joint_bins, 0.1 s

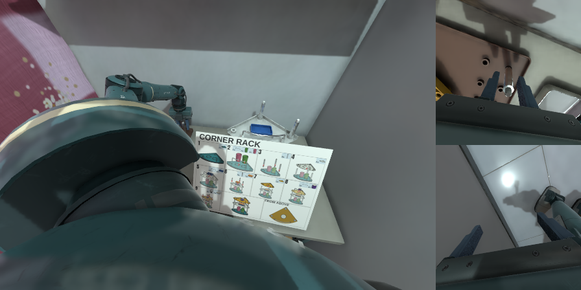R joints -14 24 -41 31 -129 8 -36, 32 -377 443, 1 -3 -100, -53 85 -3, 110. L joints 55 79 -83 50 -76 65 -163, 333 694 857, -1 0 -100, 77 -64 0, 36. Torso joints 457. Base. Head 52 46. Camera 79 63 1386, 43 55 -72, 78 -62 0

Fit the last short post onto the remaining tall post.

128 128 128 128 128 128 128 255 128 128 128 128 128 128 128 0 128 128 128 128 128 128
